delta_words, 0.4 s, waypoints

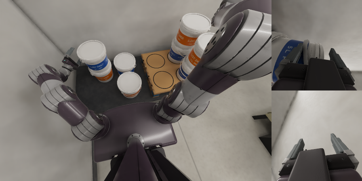R 397 48 513, 39 -61 69, 36 79 49, 94. L -480 560 571, 31 -6 95, -14 -99 -1, 94. Base. Camera 899, 0 92 40, 100 0 0

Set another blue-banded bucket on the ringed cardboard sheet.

R right 0 L right 6 up 52 away 43 tipaway 1 cw 3 tipleft 16 B500500500
